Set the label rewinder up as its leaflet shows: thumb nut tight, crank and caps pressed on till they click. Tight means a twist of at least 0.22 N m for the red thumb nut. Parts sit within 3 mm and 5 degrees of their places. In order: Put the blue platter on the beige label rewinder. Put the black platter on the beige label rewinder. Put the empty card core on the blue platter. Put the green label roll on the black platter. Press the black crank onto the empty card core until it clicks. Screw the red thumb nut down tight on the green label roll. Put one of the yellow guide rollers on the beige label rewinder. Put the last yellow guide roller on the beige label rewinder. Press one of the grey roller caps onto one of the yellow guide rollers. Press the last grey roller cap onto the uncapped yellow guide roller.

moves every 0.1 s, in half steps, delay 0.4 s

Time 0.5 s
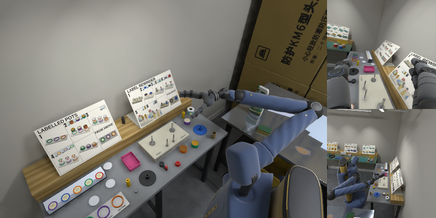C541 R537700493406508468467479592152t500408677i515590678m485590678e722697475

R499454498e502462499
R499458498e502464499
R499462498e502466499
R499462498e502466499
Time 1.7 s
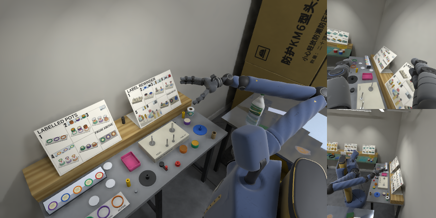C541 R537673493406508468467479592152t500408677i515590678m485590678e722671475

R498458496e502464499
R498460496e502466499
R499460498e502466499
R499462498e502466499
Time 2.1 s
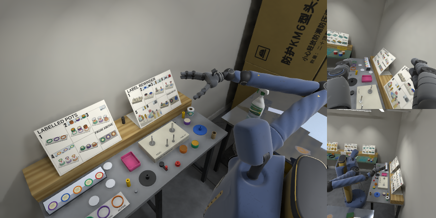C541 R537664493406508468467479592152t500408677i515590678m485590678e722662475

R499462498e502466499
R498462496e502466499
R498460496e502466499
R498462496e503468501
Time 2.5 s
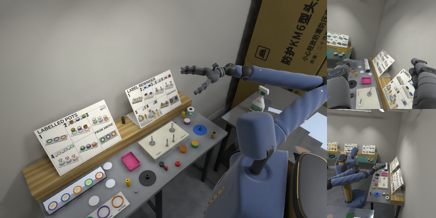C541 R537656493406508468467479592152t500408677i515590678m485590678e722653475

R499468498e503466501
R499478498e502470499
hold
R498496496
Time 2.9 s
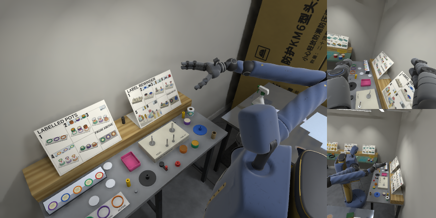C541 R537648493406508468467479592152t500408677i515590678m485590678e722645475

hold
hold
hold
R498496496
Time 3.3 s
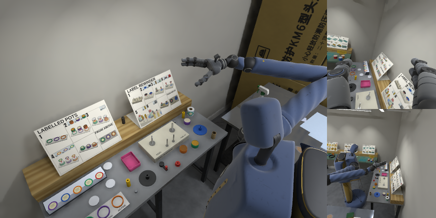C541 R537643493406508468467479592152t500408677i515590678m485590678e722639475

R499490498e502496499
R499482498e502486499
R498472496e502476499
R498464496e502470499
R498454496e502466499
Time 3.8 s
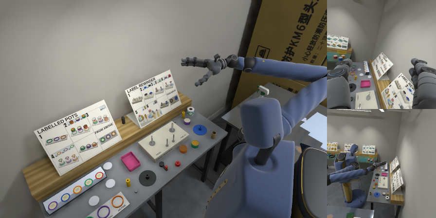C541 R537643493406508468467479592152t500408677i515590678m485590678e722639475

R501450497e504464498
R501448497e504462498
R499450498e502460499
R496454497e500460500
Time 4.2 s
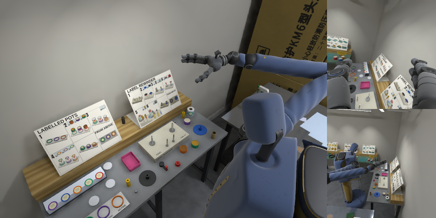C541 R537636493406508468467479592152t500408677i515590678m485590678e722634475

R498460496e502464499
R499460498e502466499
R499458498e502466499
R498464496e502468499
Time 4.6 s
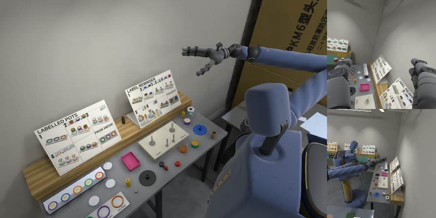C541 R537625493406508468467479592152t500408677i515590678m485590678e722625475

R498464496e502468499
R499462498e502468499
R499460498e502468499
R498460496e502468499
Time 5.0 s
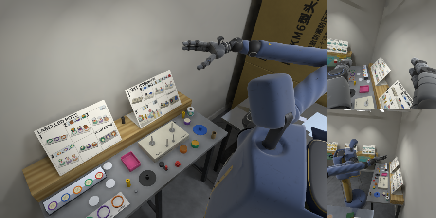C541 R537617493406508468467479592152t500408677i515590678m485590678e722616475

R498464496e503468501
R498462496e503464501
R498454496e502460499
R498456496e502462499
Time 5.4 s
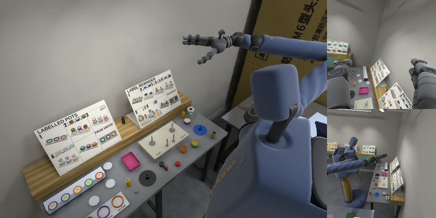C541 R537609493406508468467479592152t500408677i515590678m485590678e722609475

R498456496e502462499
R499456498e504460498
R499454498e504460498
R498454496e502460499
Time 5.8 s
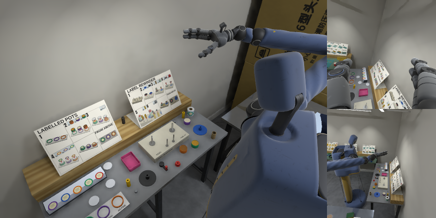C541 R537601493406508468467479592152t500408677i515590678m485590678e722600475

R498456496e502460499
R498460496e504462498
R498466496e504462498
R498474496e504470498
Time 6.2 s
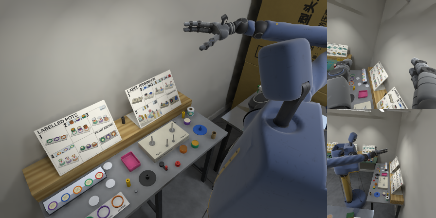C541 R537591493406508468467479592152t500408677i515590678m485590678e722591475

R498484496e504486498
hold
hold
R499496498
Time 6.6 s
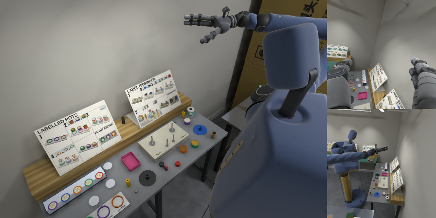C541 R537584493406508468467479592152t500408677i515590678m485590678e722581475

hold
hold
B499502500
B494509500
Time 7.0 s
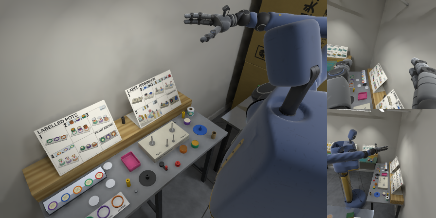C541 R537583493406508468467479592152t500408677i515590678m485590678e722579475

R499496494 B487519500
B479530500
B474539501
B469546501
B467550500
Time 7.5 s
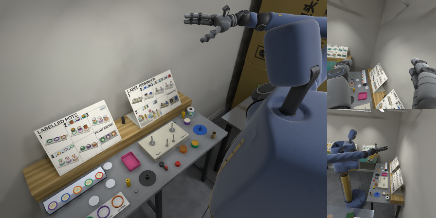C541 R537583492406508468467479592152t500408677i515590678m485590678e722579473

B467550500
B468547500
B471542500
B477534500
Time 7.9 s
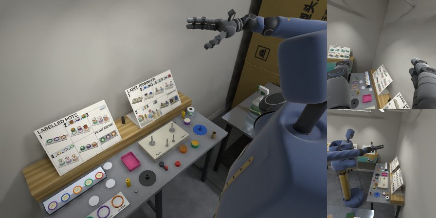C541 R539583471406508468467478592152t500408677i515590678m485590678e724579453

B484524500
B492512500
hold
hold
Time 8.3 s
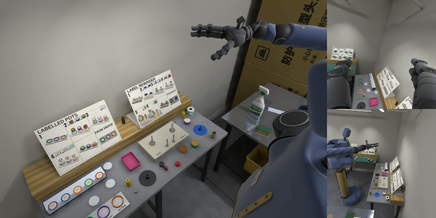C541 R542582447406508468467478592152t500408677i515590678m485590678e726579430

hold
hold
hold
hold
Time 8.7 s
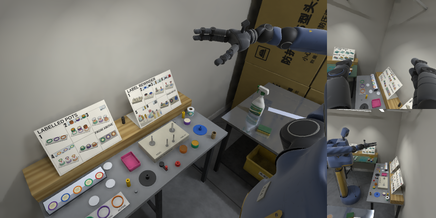C541 R542583439406508468467479592152t500408677i515590678m485590678e727579422

hold
hold
hold
hold
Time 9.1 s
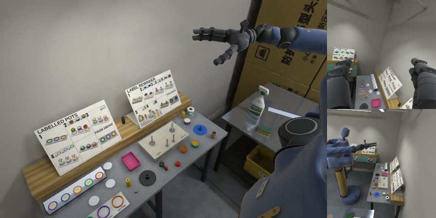C541 R542583440406508468467479592152t500408677i515590678m485590678e727579422

R498498496
R496502500497502499500
R490508507495504498500
R486514516494506497500e496510514
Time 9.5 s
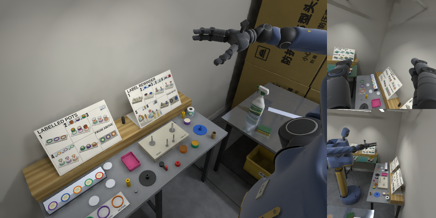C541 R542583440406508468467479592152t500408677i515590678m485590678e727579422

R482522526490508494500e495518521
R477528533486510494500e492520527
R473536539483514493500e487516527
R469544544482516492500e489520531
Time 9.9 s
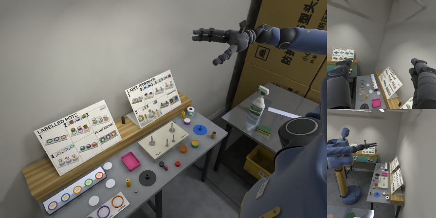C541 R541584441405507469468481593152t500408677i515590678m485590678e727579423

R466554547480518488500e483522536
R465562553479520486500e480524540
R466572555477522487500e479528541
R464582555476524485500e476530544
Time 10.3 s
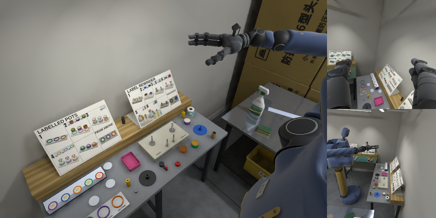C541 R537590449404509475474492596152t500408677i515590678m485590678e724583429

R465592557474526482500e473532546
R465602557475526479500e467532549
R467610554477528478500e465534550
R470618550477530478500e459536551
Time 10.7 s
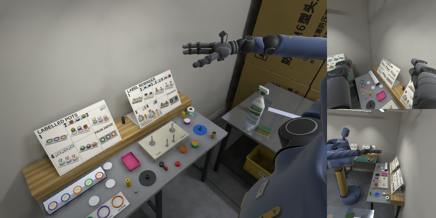C541 R529604461402514486487510599152t500408677i515590678m485590678e719588438

R474624545479530477500e459538551
R479632541480530475500e453540552
R485630535481528474500e454540549
R490632528485528472500e449544550
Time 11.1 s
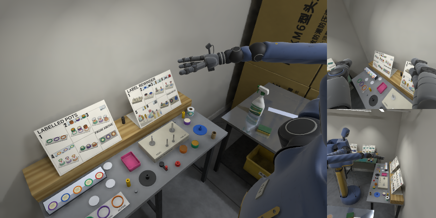C541 R521627474403526500508529595152t500408677i515590678m485590678e711596450

R494628523488528473500e448546548
R498628517490528473500e441544547
R502622512495526473500e442544544
R506618508497524472500e439548544
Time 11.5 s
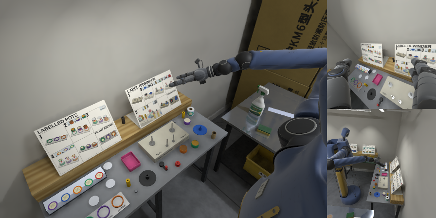C541 R517656484411543514532540586152t500408677i515590678m485590678e701605462

R509608504498522474500e440546541
R513602502500522475500
R513592500503520476500
R512580496507516478500
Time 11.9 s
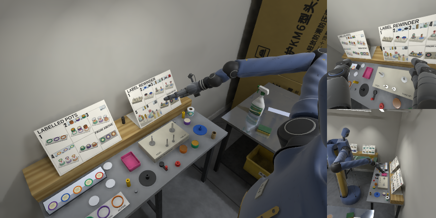C541 R516685490424560525555538574152t500408677i515590678m485590678e689615472

R511572494508514480500
R511564494508512482500
R511554494509510484500
R508546494509508484500
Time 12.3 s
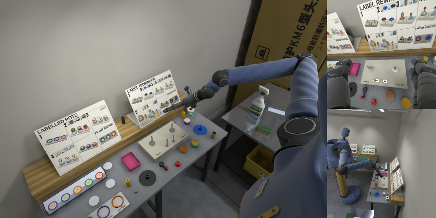C541 R518708491440572535571528565152t500408677i515590678m485590678e677625479

R506536494509506486500
R505532493508506489500e461520512
R503524494509504491500
R502516495508504494500
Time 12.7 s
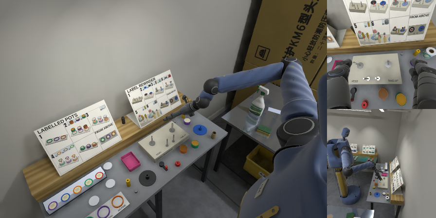C541 R521723491453577544579515560152t500408677i515590678m485590678e665633484

R503514494506502494500
R502508495504502495500
R502504495
hold
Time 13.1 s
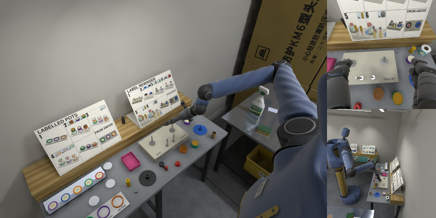C541 R522731491461577550582505557152t500408677i515590678m485590678e657638487

R501498497502500499500
hold
hold
hold
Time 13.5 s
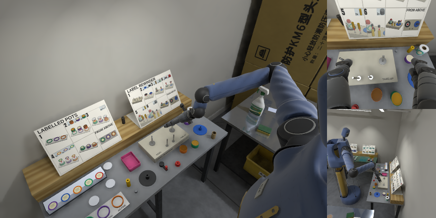C541 R522733490463577553583501556152t500408677i515590678m485590678e653641488

hold
hold
R501494493
R502492492
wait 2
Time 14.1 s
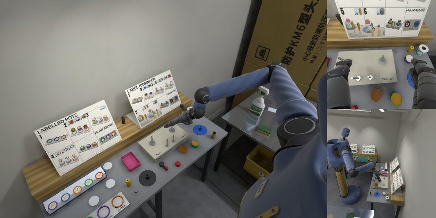C541 R522734491464577553583500556152t500408677i515590678m485590678e653641488

hold
R518506508494500497500t500508500i500492500m500492500
R541518521489500492500t500512500i500488500m500488500
R563530534482500487500t500511500i500489500m500489500
R576538541473500483500t500509499i500490499m500490499
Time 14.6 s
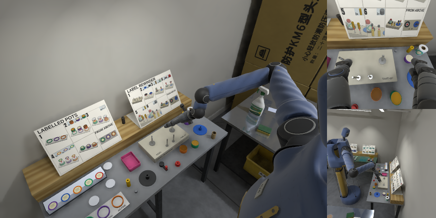C541 R523733490464577553583500557152t500408677i515590678m485590678e653641488

R581540545469500480500t500507500i500489500m500489500
R579538546468498478500t500506500i500489500m500489500
R576540546468498478500t500506500i500488500m500488500
R576542546468500478500t500507500i500489500m500489500
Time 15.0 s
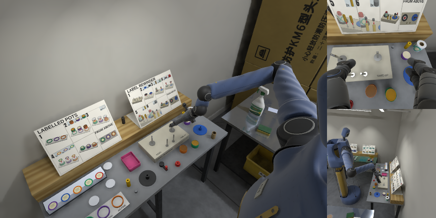C541 R530738495468582547583499556137t500419677i515579679m485579679e659638486

R578544545468502478500t500508500i500489500m500489500
R575546544471500479500t500508500i500488500m500488500
R565546538477500483500t500509500i500488500m500488500
R552542529484500486500t500509500i500488500m500488500
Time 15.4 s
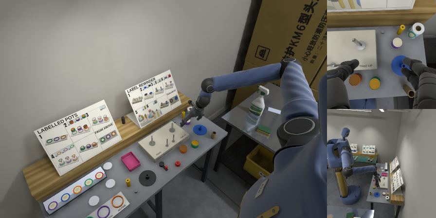C541 R548748505482595526582500557114t500428677i515565678m485565678e667633484

R536530517489500492500t500509500i500488500m500488500
R524518510495500496500t500509500i500488500m500488500
R514510506t500509500i500488500m500488500
R509506500t500511500i500495500m500495500
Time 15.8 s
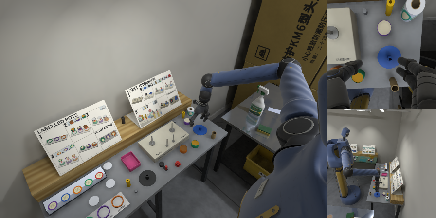C541 R564759514496600505582501557090t500438677i515550678m485550678e666634484

Rt500512500i500495500m500495500
R502498499t500512500
Rt500504500i500499500m500499500
Rt500506498i500493498m500493498
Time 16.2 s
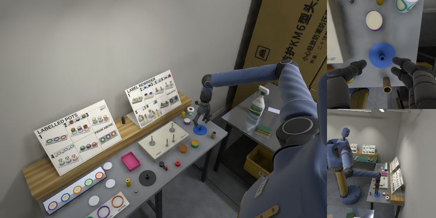C541 R570765517500600500582501557067t500448677i515538678m485538678e665636485

R501500497t500505500i500499500m500499500
R499518498t500507499i500496499m500496499
R496536500t500513497i500492498m500492498
R496546500t500501500i500502500m500502500
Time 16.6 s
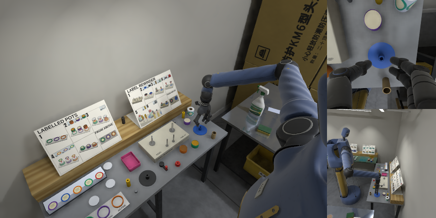C541 R570765518500600500582500557047t500462677i515532678m485532678e665636485

R496544500t500497501
R497532499
R501518497
R503510496
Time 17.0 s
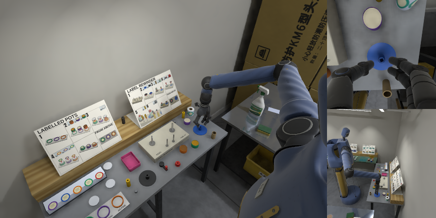C541 R570770518500600500582500557033t500471675i515526677m485526677e663638485

R501506497
hold
hold
hold
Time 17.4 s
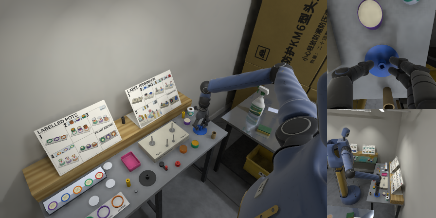C541 R569778518500600500582500557039t500469676i515530678m485530678e660641486

Rt500504500i500496500m500496500
hold
Rt500504500
Rt500504500i500496500m500496500
Rt500504500
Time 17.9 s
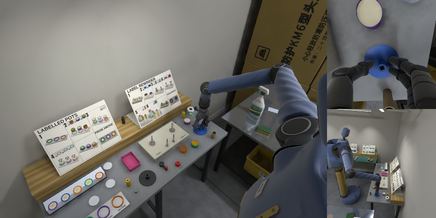C541 R569779518500600500582500557039t500469676i515530678m485530678e660642486

Rt500504500i500496500m500496500
Rt500504500i500496500m500496500
Rt500504500i500496500m500496500
Rt500504500i500496500m500496500
